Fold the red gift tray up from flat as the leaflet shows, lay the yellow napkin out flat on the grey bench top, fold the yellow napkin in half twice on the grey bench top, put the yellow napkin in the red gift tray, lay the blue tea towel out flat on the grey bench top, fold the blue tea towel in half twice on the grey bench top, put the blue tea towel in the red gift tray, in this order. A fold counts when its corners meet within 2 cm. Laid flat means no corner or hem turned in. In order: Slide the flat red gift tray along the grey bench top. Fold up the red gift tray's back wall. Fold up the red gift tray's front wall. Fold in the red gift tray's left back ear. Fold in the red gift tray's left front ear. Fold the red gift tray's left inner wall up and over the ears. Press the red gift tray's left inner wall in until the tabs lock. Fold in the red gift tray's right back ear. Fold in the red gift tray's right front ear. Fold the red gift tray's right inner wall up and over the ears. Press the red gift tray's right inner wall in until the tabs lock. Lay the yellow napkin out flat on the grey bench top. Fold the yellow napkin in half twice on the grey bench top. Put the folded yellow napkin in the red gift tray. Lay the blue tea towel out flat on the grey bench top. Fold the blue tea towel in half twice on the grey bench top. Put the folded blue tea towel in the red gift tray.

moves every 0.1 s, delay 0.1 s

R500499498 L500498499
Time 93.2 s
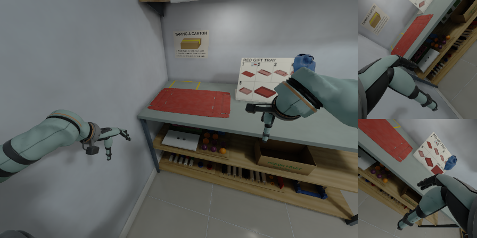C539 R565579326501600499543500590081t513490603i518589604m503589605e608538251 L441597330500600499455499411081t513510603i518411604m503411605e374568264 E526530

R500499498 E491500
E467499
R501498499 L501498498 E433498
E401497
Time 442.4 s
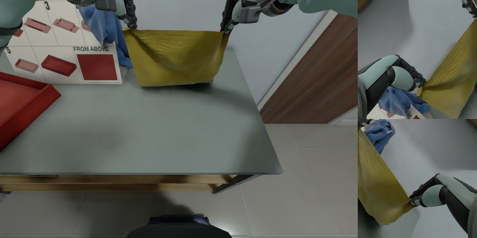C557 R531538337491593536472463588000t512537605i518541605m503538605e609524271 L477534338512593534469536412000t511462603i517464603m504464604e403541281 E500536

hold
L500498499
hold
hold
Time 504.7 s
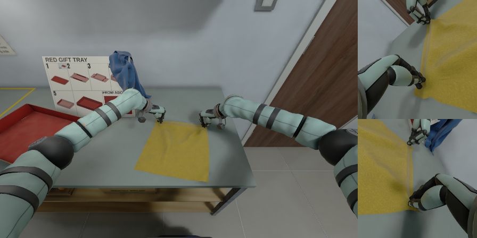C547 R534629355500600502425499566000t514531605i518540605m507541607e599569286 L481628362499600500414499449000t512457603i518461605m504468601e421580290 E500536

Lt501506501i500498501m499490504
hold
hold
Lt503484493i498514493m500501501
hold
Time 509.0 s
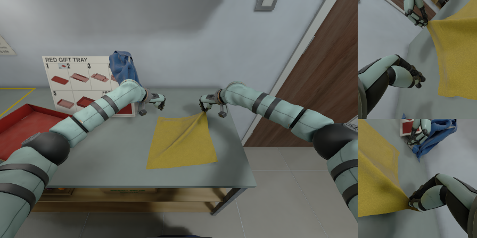C547 R534616370501597524419487558000t514531605i518540605m507540607e596567289 L481615372500597522416512447000t512455602i518460605m504466601e419576291 E500536

Lt502501500i499504498m500494503
Lt502505502i500501500m499493504
Lt501507503i500499501m499492505
L500498498t502501501i499503499m499494504
Lt502504501i499501499m499493504
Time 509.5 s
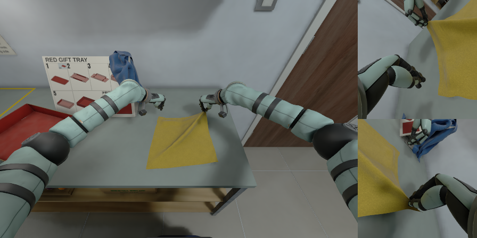C547 R534616370501597524419487558000t514531605i518540605m507540607e596567289 L481615372500597522416512447000t511455602i518460605m504467600e419576291 E500536

Lt502501501i499503499
Lt502505502i500501500
Lt502501501i500503499
Lt502504501i500501499
Lt502506502i499500500m499492505
Lt501507502i499499500
Lt502503501i499502499m499493504
Lt502501501i499504499m500494504
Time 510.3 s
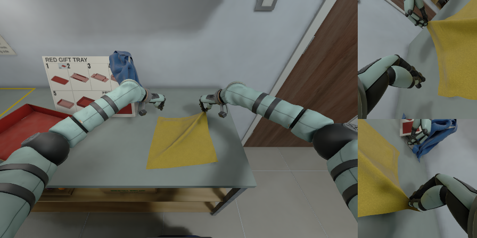C547 R534616370501597524419487558000t514531605i518540605m507540607e596567289 L481615372500597522416512447000t511456602i518460605m504467600e419576291 E500536

Lt502498500i499505498
hold
Lt502501500i500503499
Lt502499499i500505498
Li499504499
Li499504498
Lt502501501i499503499
Lt502497499i499505498m500495504
Lt502499500i499504499m499494504
Lt502501501i499503499m499493504
hold
Lt502503501i500501499
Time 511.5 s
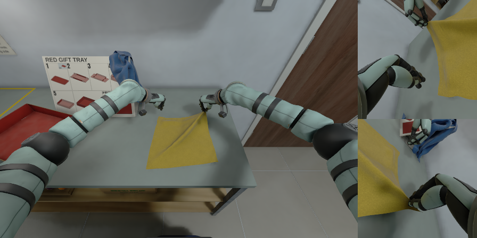C547 R534616370501597524419487558000t514531605i518540605m507540607e596567289 L481615372500597522416512447000t511456602i518460605m504467600e419576291 E500536

Lt502504502
hold
Lt502505502i499500500m499492505
Lt501507502i500499500
Lt502506502i499500500
Lt502504501i500501499
Lt502503501
Li500502499m499493504
Lt502502501i499502499
Lt502503501
hold
Lt502499500i499503499m499494504
Lt502497499i499505498
hold
Lt502500500i500503499
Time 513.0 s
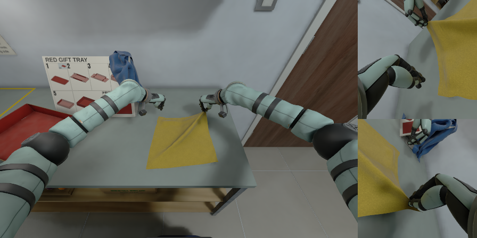C547 R534616370501597524419487558000t514531605i518540605m507540607e596567289 L481615372500597522416512447000t511456602i517460605m504467600e419576291 E500536

Lt502498499i500504498
hold
Li499505498
Lt503493497i499507497m500496503
Li499508497
Lt502495498i499507497m500495503
Lt501505502i499500500m499492504
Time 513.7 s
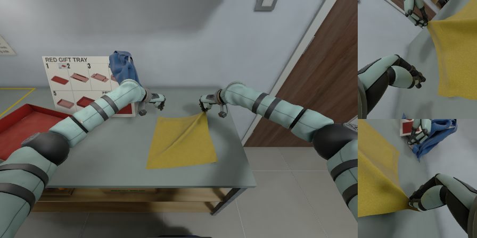C547 R534616370501597524419487558000t514531605i518540605m507540607e596567289 L481615372500597522416512447000t512455602i519460605m504467601e419576291 E500536

hold
Lt501504502
Lt501501501i499502499m499494504
Lt502500500i499504498
Lt502503501i499502499m499493504
Lt502504502i500501500m499493505
Lt502502501i499502499m500493504
Lt502501500
Lt501504501i499501499m499493504
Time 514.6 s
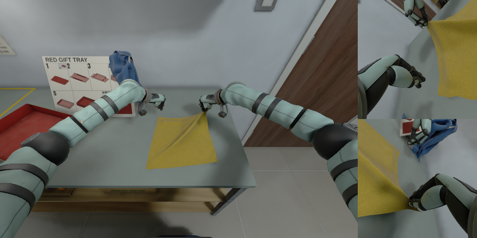C547 R534616370501597524419487558000t514531605i518540605m507540607e596567289 L481615372500597522416512447000t511456602i518460605m504467600e419576291 E500536

Lt502501500i500503499m499494504
Lt502496499i499506498m500495504
hold
Lt502498500i499504499m500494504
Lt502502500i500502499m499493504
Lt502502500i500502499
Lt502502501i500502499
Lt502498500i499504499m499494504
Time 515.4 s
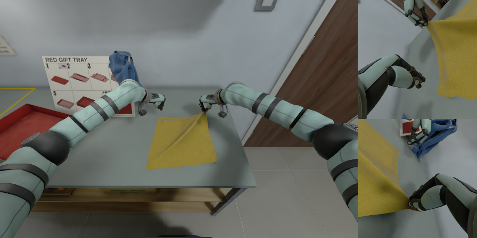C547 R534616370501597524419487558000t514531605i518540605m507540607e596567289 L481615372500597522416512447000t511457602i518460605m504467600e419576291 E500536

hold
Lt502504502i499500500m499492505
Lt502502501i500502499m499493504
Lt502501500
Li499503499
Lt502497499i499505498m500495504
Lt502495498i499507497m500496503
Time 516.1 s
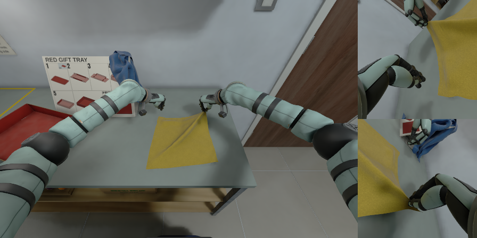C547 R534616370501597524419487558000t514531605i518540605m507540607e596567289 L481615372500597522416512447000t512456602i518460605m504466600e419576291 E500536

Lt502497499i499505498m500495504
Lt502499499i499504498
Lt502497499i499505498
Li499505498
Lt502494497i498507497m500496502
Lt501499500i499504499m499494504
Li499504498m499494503
Lt502496498i499506497m500495503
R499499498 L500500498499500500500t502500500i499503499m499492504
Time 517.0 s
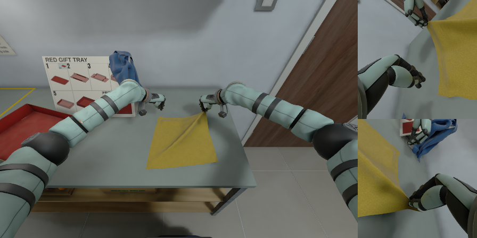C547 R534616370501597524419487558000t514531605i518540605m507540607e596567289 L481615372500597522416512447000t511455602i518460605m504466600e419576291 E500536

R498501498499500500500 L501504498497499500500t502513502i500491501m499483505
R497504497 L502509497495498500500t502525503i501482502m499475506
R497507496499500500500 L502512496492498500500t502530503i500475500m499471505
R497509495498500500500 L501514494491498500500i501477501m499473507
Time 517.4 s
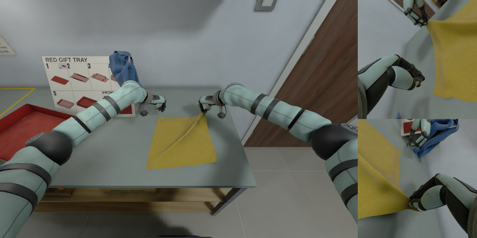C547 R533618370501597523419488558000t514531605i518540605m507540607e595567289 L482619371500599516417509445000t513458601i518453605m504461599e421577291 E500536

R496509495498500500500 L502515493491497500500t499521501i499487499m500483502
R495509496498500500500 L501513494491497500500m500492501
R496509496 L501509495493498500500
R497508496499500500500 L500507497496499500500t500502500i500499500m500498500
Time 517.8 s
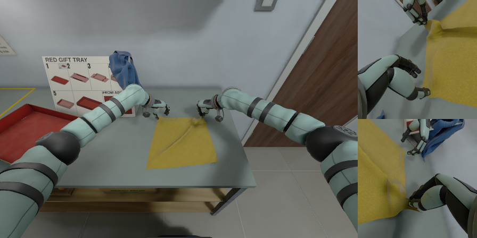C547 R532623368501598519419489558000t514531605i518540605m507540607e593570289 L483626368499600501419500441041t513487604i518434605m503434606e426578292 E500536

R496506496499500500500 L500507498
R497503497 L500507499
L499506499
R500499498 L500504498
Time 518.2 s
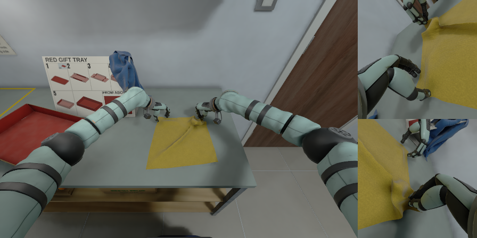C547 R531626367501598518419490558000t514531605i518540605m507540607e592571289 L483629368499600500419499441042t513488604i518433605m503434605e427579292 E500536

L500503498
L500502498
hold
hold
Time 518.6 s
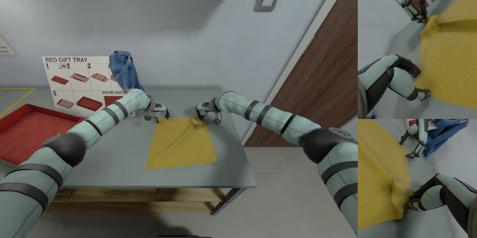C547 R531626367501598518419490558000t514531605i518540605m507540607e592571289 L483631368499600500419499441042t513488604i518433605m503434605e428580292 E500536

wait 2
L499500499
L499502499m501499500
L500503498
hold
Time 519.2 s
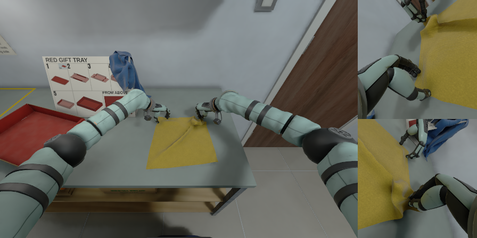C547 R531626368501598519419490558000t514531605i518540605m507540607e592571289 L483632369499600500419500441042t513488604i518433605m504433605e428580293 E500536

L500502498
hold
Lt500500501m500499501
hold
Lm499499501
hold
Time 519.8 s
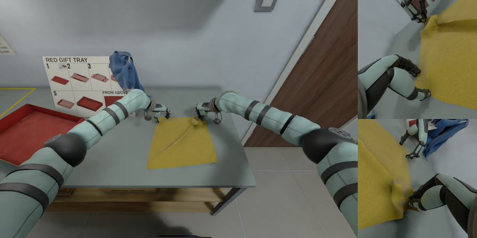C547 R531626368501598518419490558000t514531605i518540605m507540607e592571289 L483631369499600500419499441042t512488605i518433605m504433605e428580293 E500536

L499501499
L499498499t501499500
L501496496
L503497493500500500500m500500499
L503499493
